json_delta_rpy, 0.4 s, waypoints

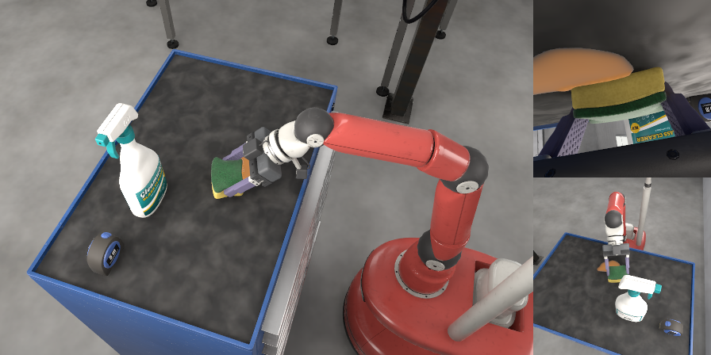R 603 162 981, 71 30 -64, -39 92 0, 73. Camera 362 660 1787, 17 -53 -83, -95 -31 0

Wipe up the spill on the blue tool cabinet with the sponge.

{"arm": {"position": {"x": -57.2, "y": -23.7, "z": -1.6}, "rotation": {"roll": -0.2, "pitch": 0.5, "yaw": 0.0}, "grip": 0.65}}
